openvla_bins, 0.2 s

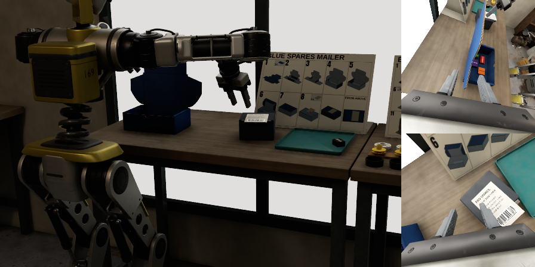R 142 -109 1953, 31 76 57, 74 18 -65, 53. L -267 -256 2200, 64 75 -16, -40 16 -90, 46. Base. Camera 541, -3 -96 -27

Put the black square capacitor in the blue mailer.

165 131 108 127 145 134 122 128 128 128 128 128 128 106 128 128 128
